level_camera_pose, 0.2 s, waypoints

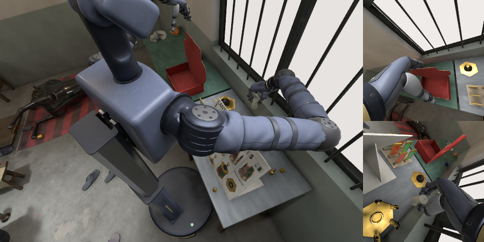R 297 711 629, 11 99 1, -65 7 76, 22, tips 15 28 125, 24 65 125, 6 64 126, -10 41 57, -22 42 51. L -53 382 880, 0 100 0, -67 0 -74, 96, tips 15 12 123, 21 -106 124, 4 -106 125, -13 -107 122, -28 -104 102. Base. Camera 1733, -11 79 60, 99 14 0
R574678407511599501435507576022t500500500i500500500m500500500r500500500l500500500 L487596470500600500433500426096t500500500i500500500m500500500r500500500l500500500 B500500500

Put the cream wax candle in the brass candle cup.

R579678385511599500437507577007t501515496i499494498m500491497r501499501l501499501 L487595470500600500433500426096
